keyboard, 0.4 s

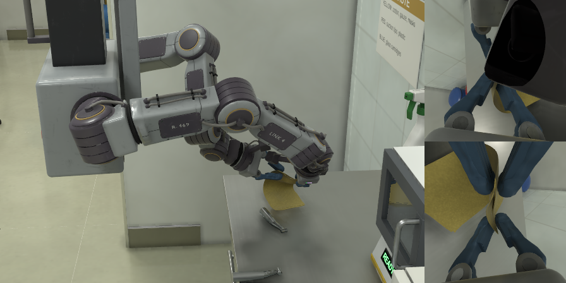R 209 722 1379, -6 74 67, -7 -68 73, 1. L 150 703 1379, 85 50 19, -28 71 -65, 2. Base. Camera 773, 0 41 91, 100 1 0

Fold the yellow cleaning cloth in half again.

R> a2 f7 s7 i5 j1 x1 L> f10 s12 i13 e7 j4 z2
